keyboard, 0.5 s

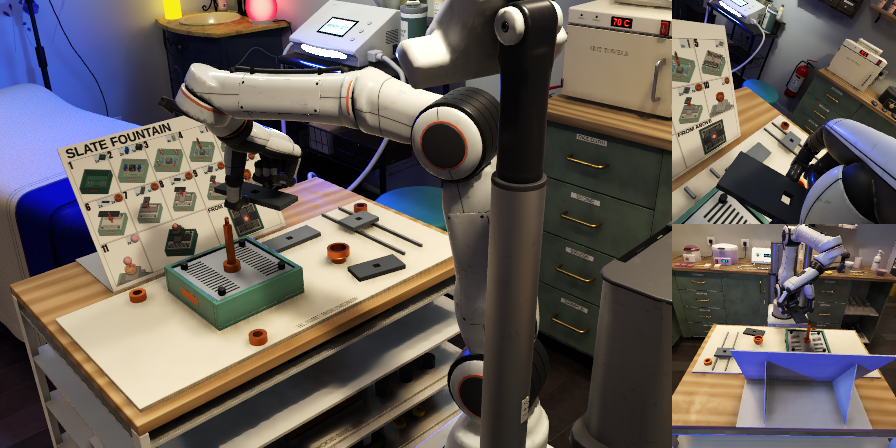R -174 556 1267, -10 99 12, 59 -3 81, 28, tips 23 32 155, 24 99 156, 10 64 89, -14 60 80, -31 59 73. Base. Camera 740, -2 43 90, 100 5 0

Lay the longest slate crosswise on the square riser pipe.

> a51 f16 s31 e13 x15
